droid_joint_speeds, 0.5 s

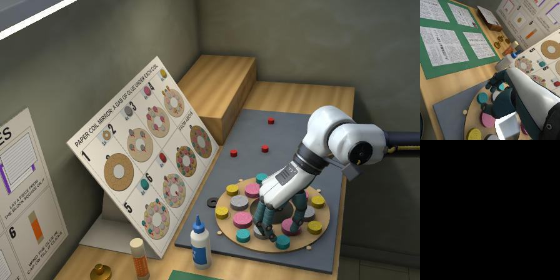R joints -14 15 118 19 -66 -3, 372 -261 54, 0 4 -100, 98 18 1, 32, tips 15 23 125, 24 70 125, 7 70 126, -10 40 64, -21 39 58. Torso joints 435. Base. Camera 553 383 684, -7 -85 -53, -99 12 -7

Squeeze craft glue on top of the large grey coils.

[0.10, 0.58, -0.21, 1.03, 0.41, 0.28, 0.30, 0.000, -0.034, 0.000, 0.000, 0.035, 0.000, 0.000, 0.036, 0.000, 0.000, 0.000, 0.002, -0.001, 0.000, 0.002, 0.000, 0.000, 0.000, 0.000]
